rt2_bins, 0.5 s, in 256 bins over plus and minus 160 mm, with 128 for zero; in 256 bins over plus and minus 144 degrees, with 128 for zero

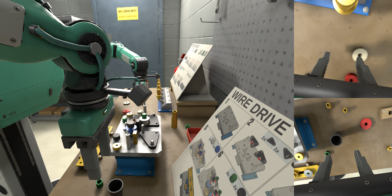R 534 -186 163, 0 0 -100, 21 -98 0, 48. L 431 383 55, 0 0 -100, 20 -98 0, 56. Base. Camera 693 -382 379, -27 89 -36, 96 28 -4

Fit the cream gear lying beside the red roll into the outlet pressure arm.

0 128 128 128 128 128 128 143 135 101 110 128 128 128 125 128 128 128
